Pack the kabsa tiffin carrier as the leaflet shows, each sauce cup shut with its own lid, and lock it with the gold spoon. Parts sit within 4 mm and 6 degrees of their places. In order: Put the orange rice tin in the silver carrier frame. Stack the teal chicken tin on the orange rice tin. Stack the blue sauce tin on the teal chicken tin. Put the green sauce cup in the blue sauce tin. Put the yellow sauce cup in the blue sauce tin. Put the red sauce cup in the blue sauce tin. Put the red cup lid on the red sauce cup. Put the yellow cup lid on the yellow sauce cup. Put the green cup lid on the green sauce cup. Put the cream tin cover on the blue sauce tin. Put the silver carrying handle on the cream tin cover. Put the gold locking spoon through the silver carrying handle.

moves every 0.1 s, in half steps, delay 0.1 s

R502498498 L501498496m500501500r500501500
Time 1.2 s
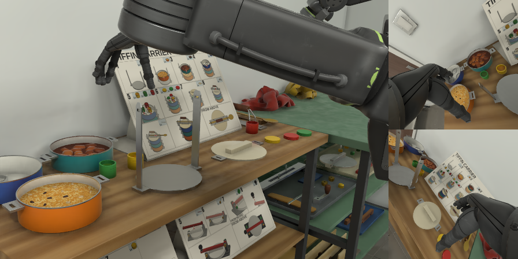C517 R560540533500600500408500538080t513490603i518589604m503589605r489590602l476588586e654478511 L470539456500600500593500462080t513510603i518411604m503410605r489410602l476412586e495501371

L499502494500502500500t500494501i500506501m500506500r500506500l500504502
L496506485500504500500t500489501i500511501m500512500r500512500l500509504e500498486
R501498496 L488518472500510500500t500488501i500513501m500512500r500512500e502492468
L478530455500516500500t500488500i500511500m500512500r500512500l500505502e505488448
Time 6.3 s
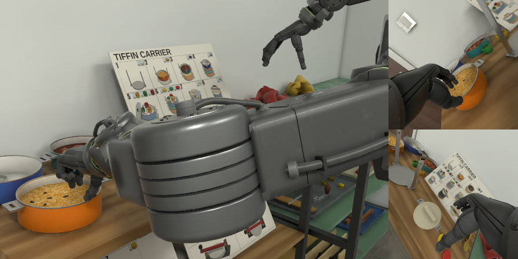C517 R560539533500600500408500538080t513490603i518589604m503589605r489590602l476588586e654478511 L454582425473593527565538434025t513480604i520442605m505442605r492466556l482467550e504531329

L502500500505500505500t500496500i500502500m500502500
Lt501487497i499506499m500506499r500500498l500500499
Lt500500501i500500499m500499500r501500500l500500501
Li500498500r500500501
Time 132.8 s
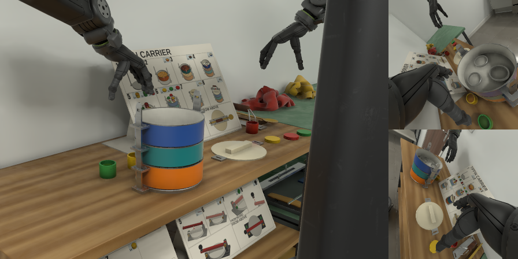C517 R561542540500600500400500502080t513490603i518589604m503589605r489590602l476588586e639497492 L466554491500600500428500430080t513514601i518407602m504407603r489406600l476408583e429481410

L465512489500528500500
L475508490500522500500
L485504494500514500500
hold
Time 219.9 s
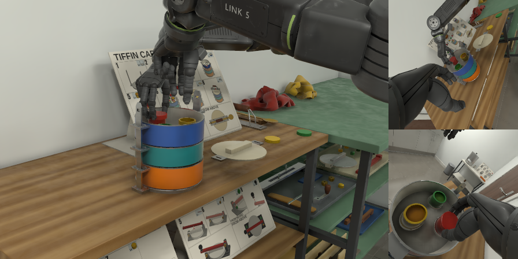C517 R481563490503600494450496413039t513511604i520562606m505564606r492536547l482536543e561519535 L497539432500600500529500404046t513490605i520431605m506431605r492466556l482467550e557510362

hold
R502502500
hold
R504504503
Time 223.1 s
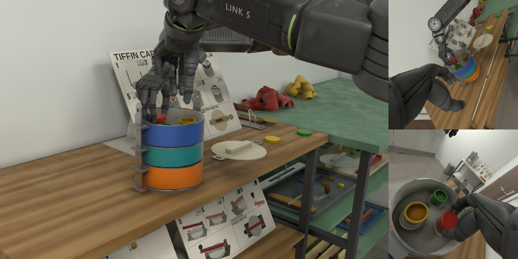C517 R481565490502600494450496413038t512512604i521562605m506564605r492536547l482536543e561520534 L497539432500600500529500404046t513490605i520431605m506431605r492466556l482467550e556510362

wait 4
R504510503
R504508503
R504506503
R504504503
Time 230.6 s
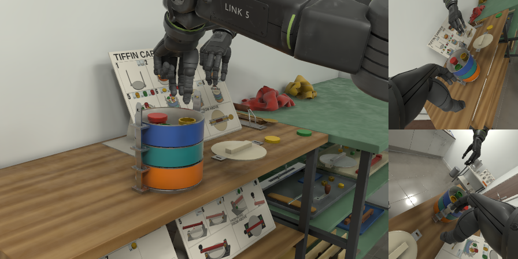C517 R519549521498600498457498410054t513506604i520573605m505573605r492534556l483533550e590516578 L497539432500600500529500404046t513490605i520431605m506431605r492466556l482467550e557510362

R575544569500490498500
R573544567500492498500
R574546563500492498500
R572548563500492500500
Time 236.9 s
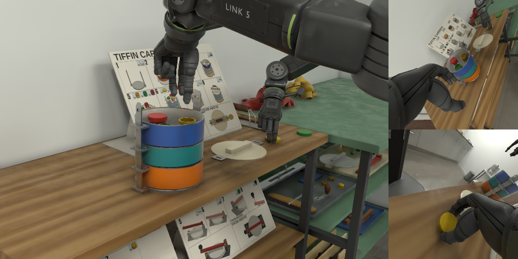C517 R563599561499600498472498404043t512504604i520560605m506560606r492534556l483533550e630518591 L497539432500600500529500404046t513490605i520431605m506431605r492466556l482467550e556510362

R502500500t502525497i499491498m499491497
R502498500l500500498
R502492498t502525497i499490498m499490497r500500498l500500498
R500486498r500500498
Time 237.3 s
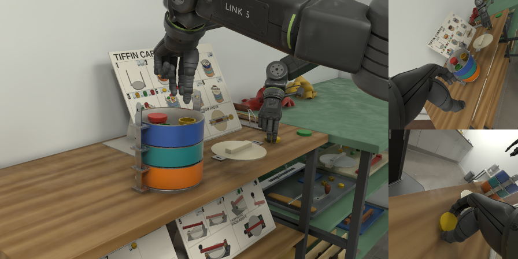C517 R563599562500600498472498404040t513507604i520559605m505560605r492534553l482533548e630518591 L497539432500600499529499404046t513490605i520431605m506431605r492466556l482467550e556510362

R500480498r500500498l501500498
R500480498m500489496r500500498
R502480498
R502480498t501523496r500500498l500500498
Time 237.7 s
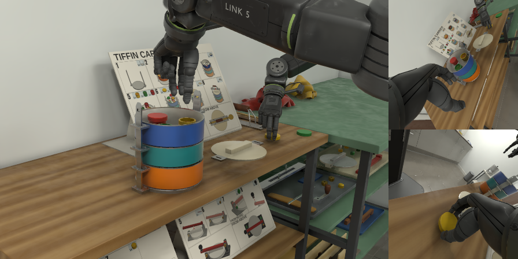C517 R563596561499600498472498404040t513507604i520559605m505560605r492534550l483533546e630517591 L497539432500600500529500404046t513490605i520431605m506431605r492466556l482467550e556510362

R502482498
hold
R502494498
R500496498r500501499l500501499
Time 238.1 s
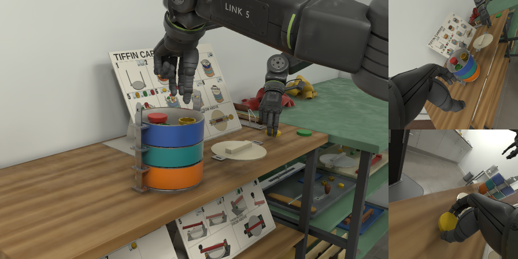C517 R563594561499600498472498404040t513507604i520559605m505560605r492534549l483533544e631515592 L497539432500600500529499404046t513490605i520431605m506431605r492466556l482467550e556510362

hold
hold
hold
R502496498t500523497r499501499l500501500
R502492498
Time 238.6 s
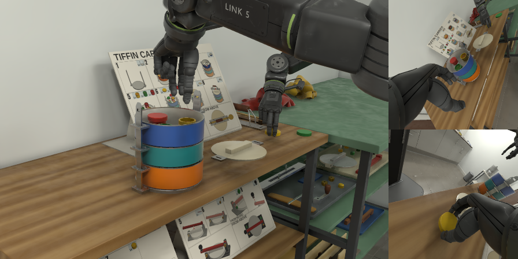C517 R562594561499600498472498404040t513507604i520559605m505560605r492534548l482534543e631515592 L497539432500600500529499404046t513490605i520431605m506431605r492466556l482467550e556510362

R505486497
R505478495
R507468495
R507460493
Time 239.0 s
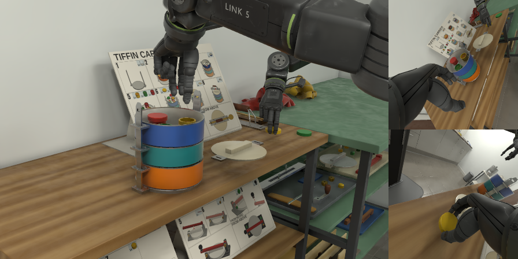C517 R563591561499600498472498404040t512507604i520559605m505560605r491535547l482535543e632514592 L497539432500600499529499404046t513490605i520431605m506431605r492466556l482467550e556510362

R505456491
R500454484
R493454477500498500500
R486456468500496500500
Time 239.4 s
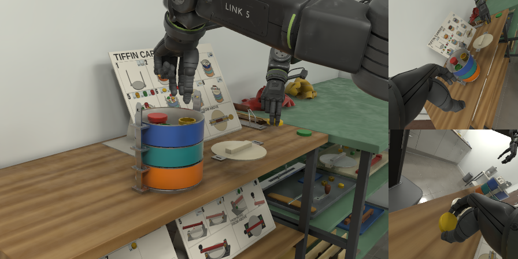C517 R563584559499600498472498404040t511507604i520559605m505560605r491535547l482535543e634510593 L497539432500600499529499404046t513490605i520431605m506431605r492466556l482467550e556510362

R480458457500494500500
R473458448500494500500
R470460443500494500500e464516495
R468462443500494500500
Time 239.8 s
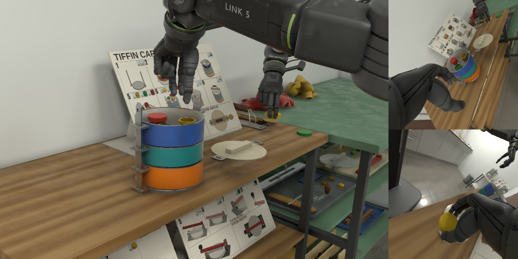C517 R560578553500600498475498403040t511507604i520559605m505560605r491535547l482535543e632511593 L497539432500600499529499404046t513490605i520431605m506431605r492466556l482467550e556510362

R466466443500494500500
R466468441500494500500
R466466439500494500500
R468466439500494500500t503523497r500501500
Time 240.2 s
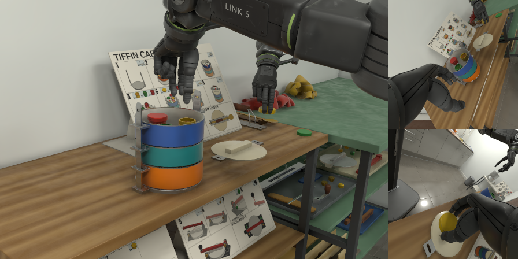C517 R553571542500600499479499402040t511507604i520559605m505560605r491535547l482535543e625514591 L497539432500600499529499404046t513490605i520431605m506431605r492466556l482467550e556509362

R468464439500494500500
R472466440500494500500
R472466440500494502500
R474468440502494502500
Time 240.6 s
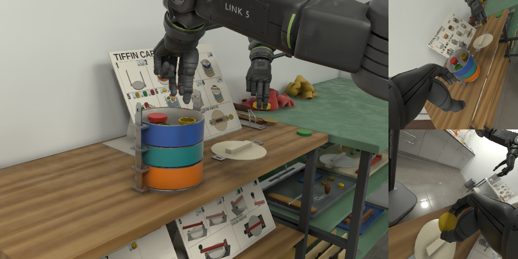C517 R548566532500600499482499402040t513507604i520559605m505560605r491536547l482535543e616518589 L497539432500600499529499404046t513490605i520431605m506431605r492466556l482467550e556509362

R474468440502494500500e440510479
R472468442500494500500
R468470443500494500500
R466474443500494500500
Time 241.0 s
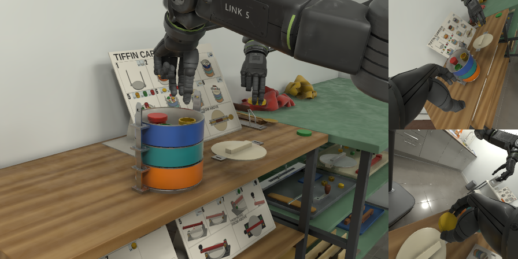C517 R543560522500600500486500401040t513507604i520559605m505560605r491536547l482535543e607520586 L497539432500600499529499404046t513490605i520431605m506431605r492466556l482467550e556510362

R466476443500492502500t500524497e434498466
R463478444500492502500e434486466
R463480444500490502500e432478466
R461484444500488500500e431478462
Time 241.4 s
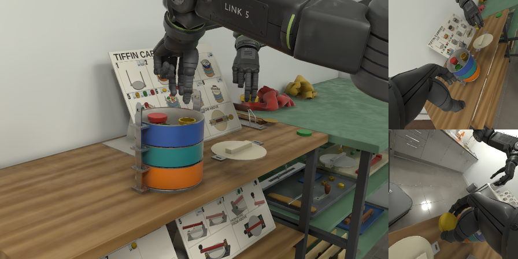C517 R536557512500600500491500400039t512507605i520559605m505560605r491536547l482535543e596520581 L497539432500600499529499404046t513490605i520431605m506431605r492466556l482467550e556510362

R458490442500488500500
R456492441500488500500e430482452
R454494443500488502500e433478448
R451492445500488502500
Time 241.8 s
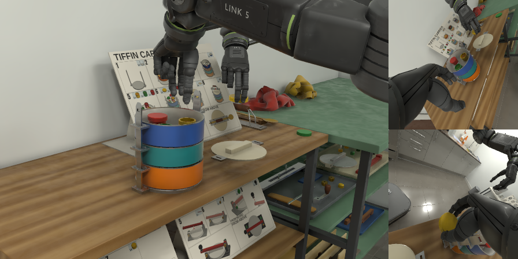C517 R528555503501600500498500400039t512507605i520559605m505560605r491536547l482535543e585517574 L497539432500600499529499404046t513490605i520431605m506431605r492466556l482467550e556510362

R453492447500488502500e440482441
R453494447500488502500e442478439
R451494445500488502500
R450494442500488502500e443474429
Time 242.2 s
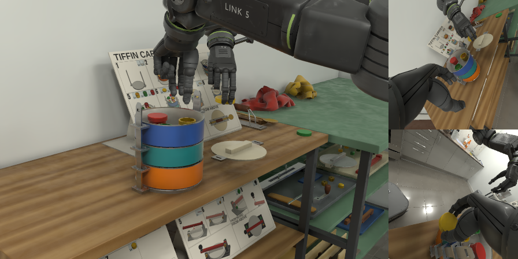C517 R521554495501600500504500400039t512507605i520559605m505560605r491536547l482535543e574514565 L497539432500600500529499404046t513490605i520431605m506431605r492466556l482467550e557510362

R447494448500486502500e446472426
R445492458500488502500
R445496476500490500500e459476430
R447500490
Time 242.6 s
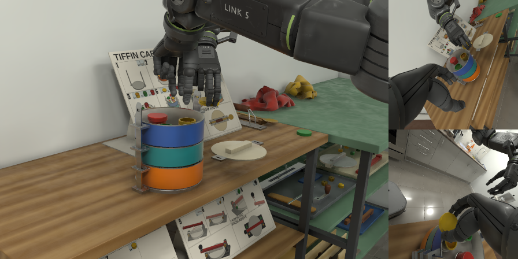C517 R510553485501600500513500401039t512507605i520559605m505560605r491536547l482535543e565509553 L497539432500600500529500404046t513490605i520431605m506431605r492466556l482467550e556510362

R447506505500496500500e472476440
R452512513500498500500
R466520515500498500500
R482526512
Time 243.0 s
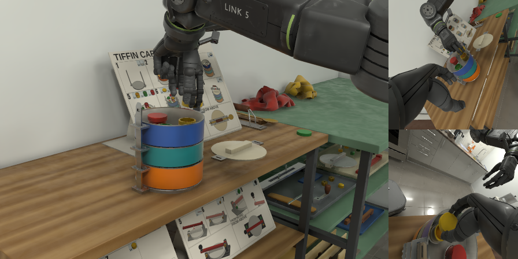C517 R501555485502600500515499401039t512507605i520559605m505560605r491536547l482535543e560506543 L497539432500600500529500404046t513490605i520431605m506431605r492466556l482467550e557510362

R495530507
R499528506t502523496i498489497m501489497e498508486
R502520502
R504514501
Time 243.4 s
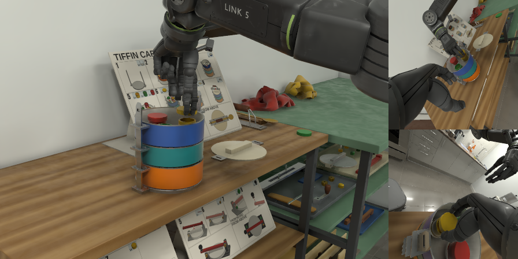C517 R499560487502600500516499401040t512507604i520559605m506560605r491536547l482535543e559508539 L497539432500600500529500404046t513490605i520431605m506431605r492466556l482467550e557510362

hold
hold
R504500503
hold
hold
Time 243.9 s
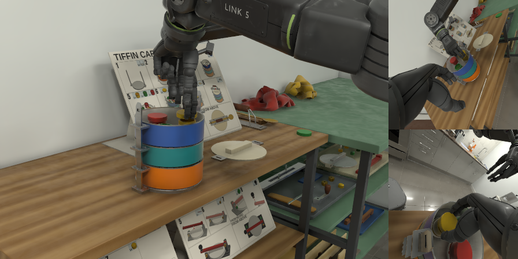C517 R499561486502600500516500401040t512507604i519559605m506560606r491536547l482535543e559508538 L497539432500600500529500404046t513490605i520431605m506431605r492466556l482467550e557509362

hold
hold
R505498505
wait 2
Rt503523497
hold
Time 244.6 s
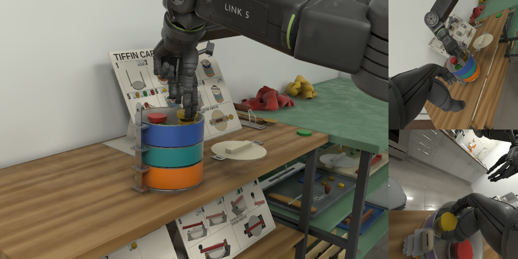C517 R499561487502600500516500401040t512507604i519559605m506560606r491536547l482535543e559508539 L497539432500600500529500404046t513490605i520431605m506431605r492466556l482467550e557509362

hold
R504500501
R504502501
R504504499498500502500
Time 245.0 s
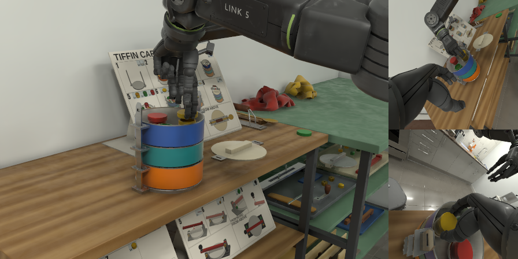C517 R499561487502600500516500401040t513507604i519559605m506560606r491536547l482535543e559508539 L497539432500600500529500404046t513490605i520431605m506431605r492466556l482467550e557509362

R504504499
R504506499497500504500
R504506501497500504500
R504506501
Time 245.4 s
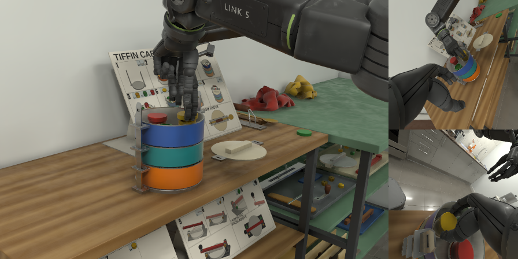C517 R499562486501600499516499401040t513507604i519559605m506560606r491536547l482535543e560509539 L497539432500600500529500404046t513490605i520431605m506431605r492466556l482467550e557509362

R504504503498500502500
R504500503498500502500
hold
hold
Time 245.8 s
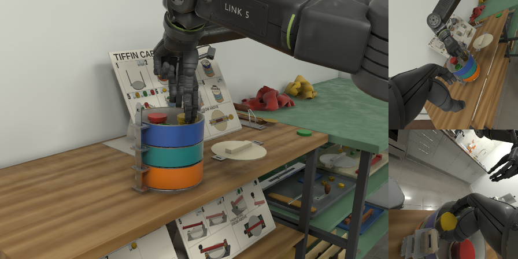C517 R499563486500600498516498401040t513507604i519559605m506560606r491536547l482535543e560510540 L497539432500600500529500404046t513490605i520431605m506431605r492466556l482467550e557509362

hold
Rt501528495i499487497m499487496
Rt503540488i498481493m498481492
Rt503543487i498480493m498480492
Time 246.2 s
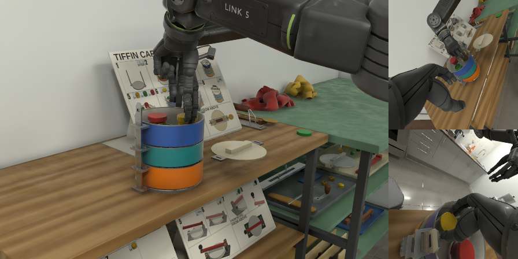C517 R499563486499600497516498401039t513507604i520559605m506560606r491536547l482535543e560510540 L497539432500600500529500404046t513490605i520431605m506431605r492466556l482467550e557509362

R506500503t504544485i498478492m499478490
hold
hold
hold
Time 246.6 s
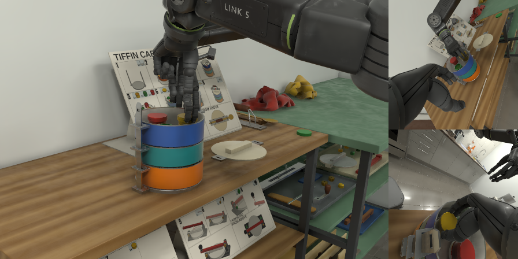C517 R500563486499600497516498401038t513508604i521558605m506560606r491536547l482535543e560510541 L497539432500600500529500404046t513490605i520431605m506431605r492466556l482467550e557509362

hold
hold
R502498500
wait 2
R502500500
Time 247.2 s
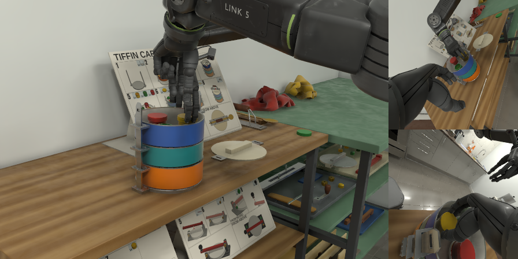C517 R499563486499600497516498401038t513508604i521558605m506560606r491536547l482535543e560510540 L497539432500600500529500404046t513490605i520431605m506431605r492466556l482467550e557509362

R502502500
R502504500
R504506501
R504506503
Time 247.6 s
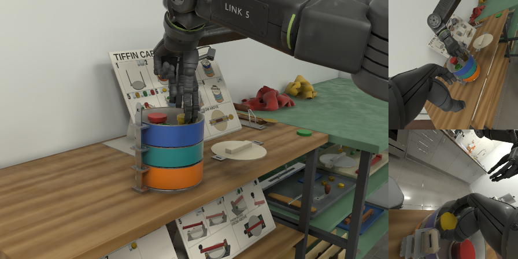C517 R499564486499600497516498401038t513508604i521558605m506560606r491536547l482535543e560510540 L497539432500600500529500404046t513490605i520431605m506431605r492466556l482467550e557509362

R504504503
hold
R504504503
hold
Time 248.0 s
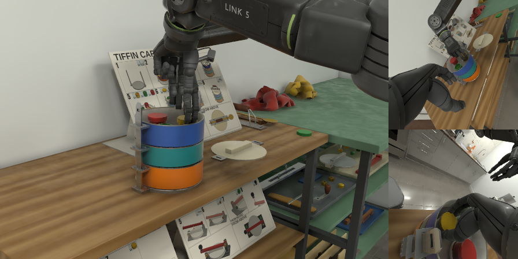C517 R499565486499600497516498401038t513508604i521558605m506560606r491536547l482535543e560510540 L497539432500600500529500404046t513490605i520431605m506431605r492466556l482467550e557509362

R504504503
R502504500
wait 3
R504504501
R504506501
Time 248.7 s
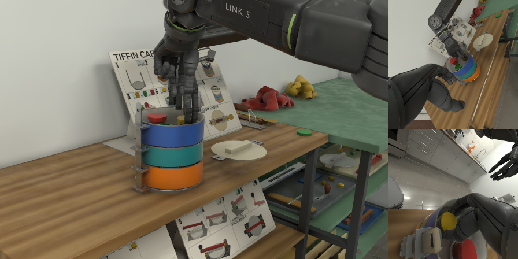C517 R499565486499600497516497401038t513508604i521558605m506560605r491536547l482535543e560511539 L497539432500600500529500404046t513490605i520431605m506431605r492466556l482467550e557509362

R504508501
R502510500
R502512502
hold
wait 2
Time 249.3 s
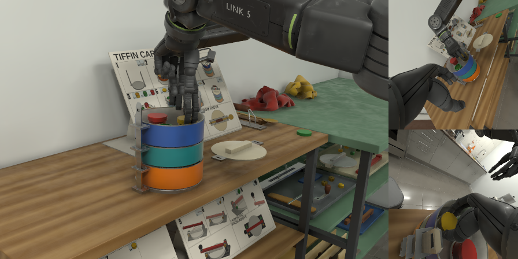C517 R499565486499600497516497401038t513508604i521558605m506559605r491536547l482535543e560511539 L497539432500600500529500404046t513490605i520431605m506431605r492466556l482467550e556509362

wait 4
R504508503
R504504503
R501500504
R501496504
R503492505t505544485i496478493
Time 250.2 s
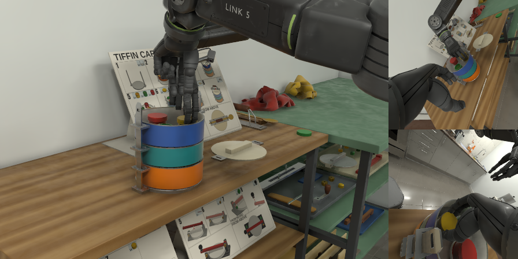C517 R499565486499600497516497401038t513508604i521558605m506559605r491536547l482535543e560511539 L497539432500600500529500404046t513490605i520431605m506431605r492466556l482467550e556510362

R506490503
R506488503
R506488503
R504490501
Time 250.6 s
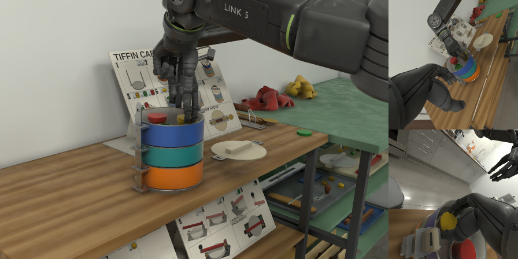C517 R499564486499600497516498401038t513508604i522558606m506559605r491536547l482535543e560510540 L497539432500600500529500404046t513490605i520431605m506431605r492466556l482467550e557509362

hold
hold
hold
hold
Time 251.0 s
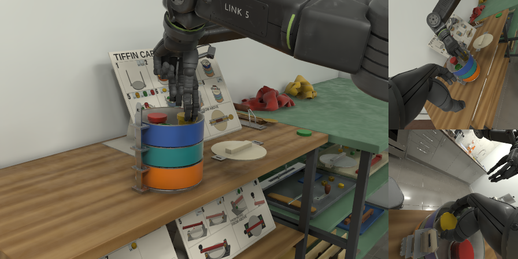C517 R499563486499600497516498401038t513508604i522558606m506559605r491536547l482535543e560510540 L497539432500600500529500404046t513490605i520431605m506431605r492466556l482467550e557509362

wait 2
R504500503
R504502501t505544485i495478491m498479491
R502504500
R502504500
hold
R504504503
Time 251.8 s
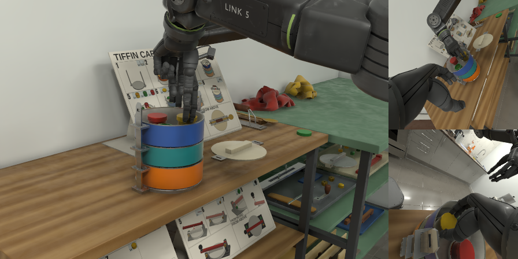C517 R499563486499600497516498401038t516508605i517558605m503558605r491536547l482535543e560510540 L497539432500600500529500404046t513490605i520431605m506431605r492466556l482467550e557509362

R504504503t499544485i500478492
R504506501
R504504501
R504504501t498544485
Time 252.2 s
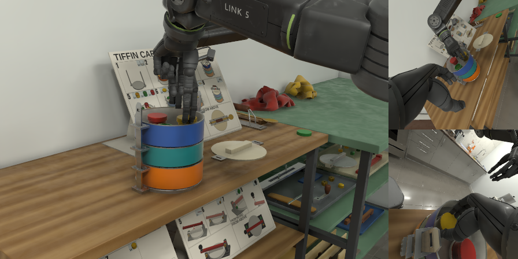C517 R499564486499600497516498401037t517508604i517558605m502558605r491536547l482535543e560511540 L497539432500600500529500404046t513490605i520431605m506431605r492466556l482467550e557509362

R504504503
hold
Rt498544485m502480491
hold
